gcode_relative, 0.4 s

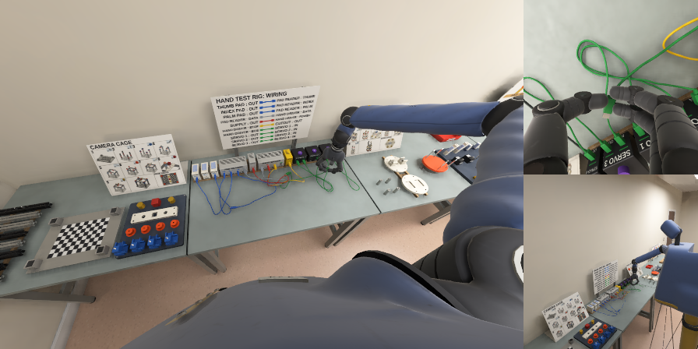R 690 -534 71, 0 0 -100, 64 77 0, 4, tips 0 -16 159, 15 8 158, -15 14 161. Base. Head -12 52. Camera 129 -25 877, 60 -12 -79, -21 -98 -1

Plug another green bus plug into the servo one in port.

G91 G1 X12.8 Y2.4 Z1.8 A0.0 B0.2 C14.1 S0.0
